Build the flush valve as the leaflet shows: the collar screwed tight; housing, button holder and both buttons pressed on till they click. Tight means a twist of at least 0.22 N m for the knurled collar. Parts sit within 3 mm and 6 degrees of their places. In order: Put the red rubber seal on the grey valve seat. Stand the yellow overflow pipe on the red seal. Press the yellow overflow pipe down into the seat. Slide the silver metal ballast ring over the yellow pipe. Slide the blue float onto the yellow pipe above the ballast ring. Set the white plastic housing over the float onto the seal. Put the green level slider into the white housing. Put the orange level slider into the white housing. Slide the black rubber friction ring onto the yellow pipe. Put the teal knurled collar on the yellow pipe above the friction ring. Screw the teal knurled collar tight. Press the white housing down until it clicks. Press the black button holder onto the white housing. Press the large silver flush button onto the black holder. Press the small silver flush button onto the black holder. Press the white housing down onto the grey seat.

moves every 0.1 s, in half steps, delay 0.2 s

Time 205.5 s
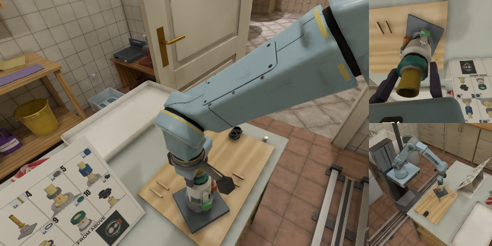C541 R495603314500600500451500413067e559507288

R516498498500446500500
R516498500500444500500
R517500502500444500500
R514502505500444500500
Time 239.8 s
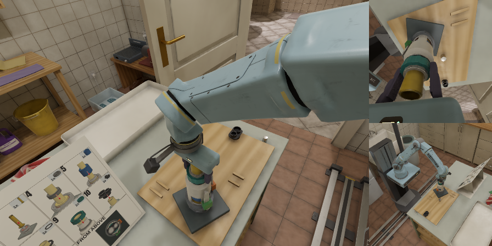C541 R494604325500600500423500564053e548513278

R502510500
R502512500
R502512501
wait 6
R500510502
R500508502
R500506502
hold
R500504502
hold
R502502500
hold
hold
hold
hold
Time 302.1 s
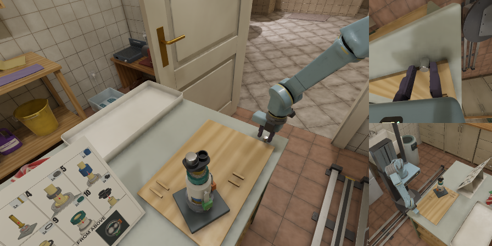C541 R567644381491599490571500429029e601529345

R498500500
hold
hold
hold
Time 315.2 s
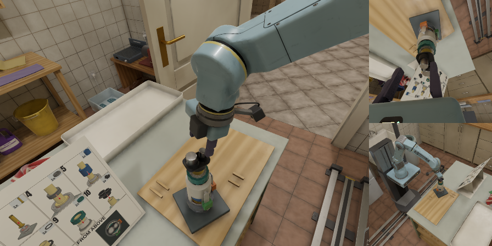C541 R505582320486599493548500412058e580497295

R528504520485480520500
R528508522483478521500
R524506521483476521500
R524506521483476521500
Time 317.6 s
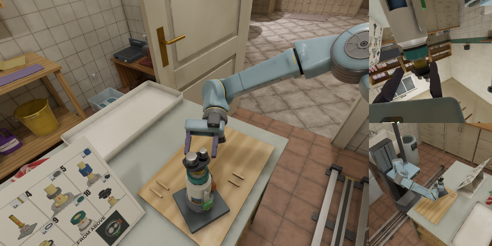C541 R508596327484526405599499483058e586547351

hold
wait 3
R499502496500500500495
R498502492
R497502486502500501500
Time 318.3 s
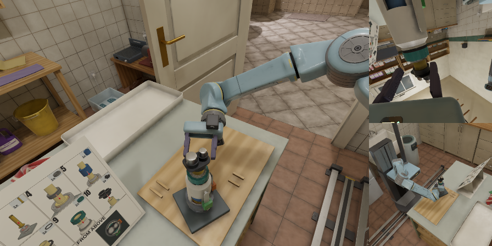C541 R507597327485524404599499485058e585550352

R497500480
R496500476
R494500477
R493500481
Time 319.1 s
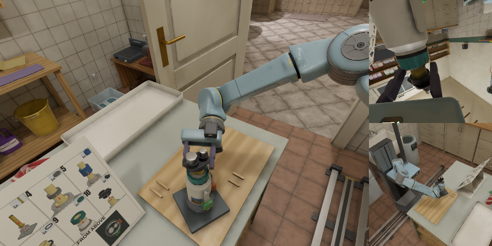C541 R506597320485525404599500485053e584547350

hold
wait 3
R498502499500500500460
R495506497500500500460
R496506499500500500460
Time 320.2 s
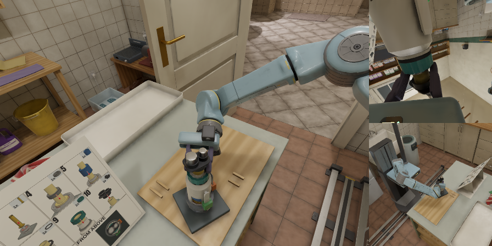C541 R504598318485525404599501485041e582548350

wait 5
R502500501
R502498501
hold
R502496501
hold
hold
hold
hold
R502498501500500500506
hold
hold
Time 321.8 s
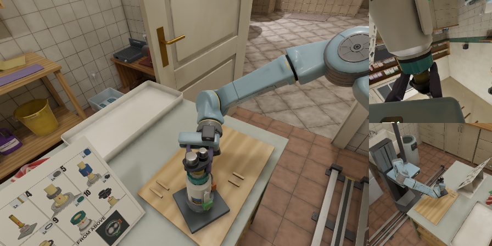C541 R504598318485525404599501484041e582548350

hold
hold
R503498503500500500531
R505498503
R506498500
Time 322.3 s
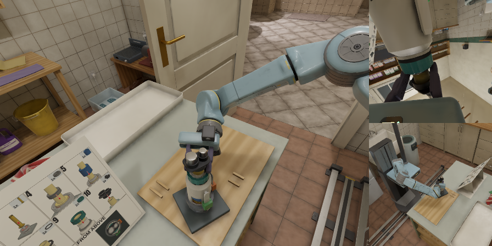C541 R504598318485525404599501484041e582548350

R510496498
R511496503
R511496510500500498500
R508498516
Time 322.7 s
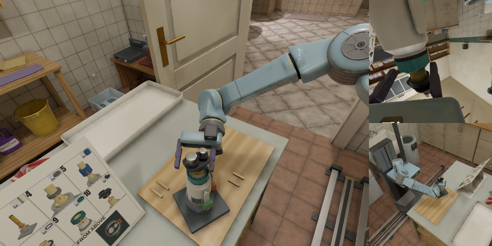C541 R506597318485525404599501485072e584547350

R505500521
R502500531
R502498539
R505492544
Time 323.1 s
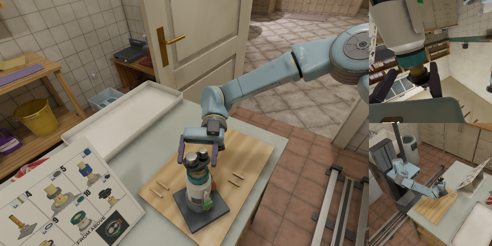C541 R507597322485525404599500484072e585548351

R506490548502500500500
R509486551506500499500
R509482551510500499500
R510476549512500499500
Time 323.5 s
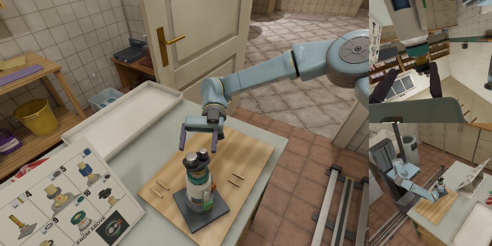C541 R508595333485526405599500484072e586551353

R508474549514500497500
R507474546514498497500
R505474542514498498500
R504478540512500499500
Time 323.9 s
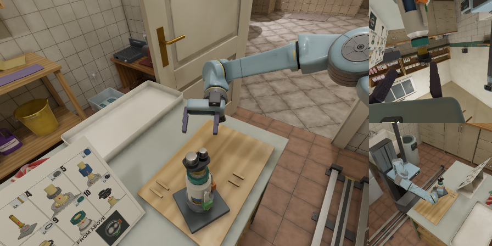C541 R510590344485535407599499484072e586550352

R504480540512500499500
R504482538510500498500
R502484532508500498500
R503488522506500499500
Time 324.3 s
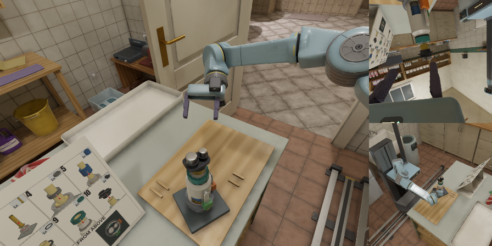C541 R511586352486543411599500484072e584549351

R503490514504500499500e499508504
R501494506
hold
hold
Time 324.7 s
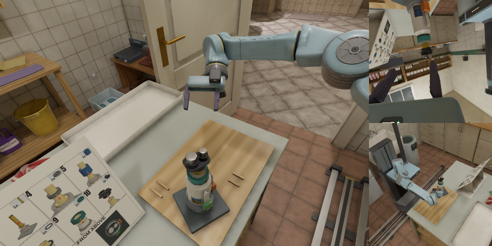C541 R512582357486547413599500484072e583550351

hold
hold
hold
hold
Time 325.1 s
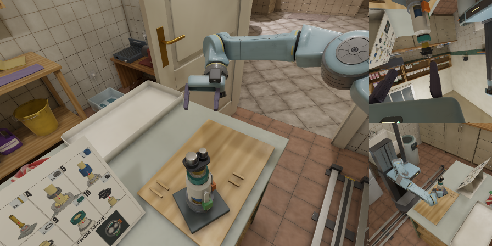C541 R512582357486547413599500484072e583551351

hold
hold
hold
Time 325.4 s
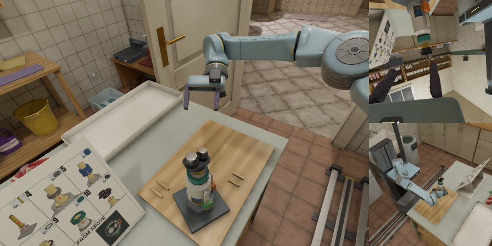C541 R512582357486547413599500484072e583551351

hold
hold
hold
hold
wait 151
done
